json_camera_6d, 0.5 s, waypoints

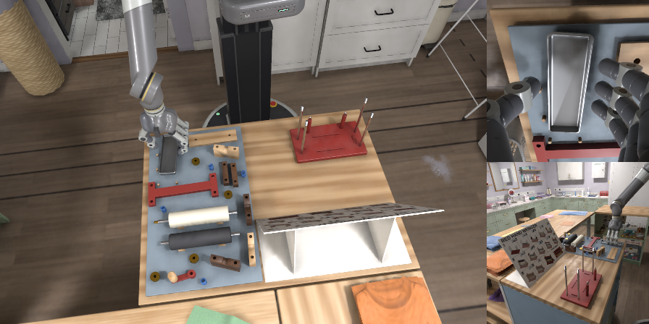R -258 -63 1253, 4 54 84, 100 -6 -1, 68, tips 0 -47 176, 30 45 178, 0 45 178, -30 45 178. Base. Camera 1055, -4 -54 -84
{"arm": {"position": [-0.258, -0.063, 1.253], "rotation": [-0.043, -0.839, 0.543, 0.998, -0.058, -0.012], "gripper": 0.068, "thumb": [0.000, -0.047, 0.176], "index": [0.030, 0.045, 0.178], "middle": [0.000, 0.045, 0.178], "ring": [-0.030, 0.045, 0.178]}, "base": [0.000, 0.000, 0.000]}

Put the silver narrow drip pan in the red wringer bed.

{"arm": {"position": [-0.257, -0.054, 1.266], "rotation": [-0.042, -0.837, 0.545, 0.998, -0.056, -0.010], "gripper": 0.069, "thumb": [0.000, -0.047, 0.176], "index": [0.030, 0.045, 0.178], "middle": [0.000, 0.045, 0.178], "ring": [-0.030, 0.045, 0.178]}, "base": [0.000, 0.000, 0.000]}
